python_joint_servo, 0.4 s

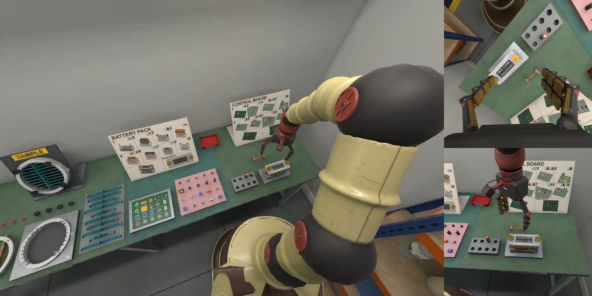R joints 14 6 23 112 0 39 13, 479 -110 208, -1 0 -100, 45 89 0, 111. Torso joints 255. Base. Camera 48 187 934, 55 -3 -83, -5 -100 0
arm.servo_j([0.243, 0.106, 0.402, 1.958, -0.001, 0.677, 0.224])
arm.gripper.move(0.111)
torso.move(0.255)
base.move(0.000, 0.000, 0.000)

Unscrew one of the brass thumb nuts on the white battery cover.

arm.servo_j([0.245, 0.101, 0.412, 1.968, 0.000, 0.661, 0.536])
arm.gripper.move(0.101)
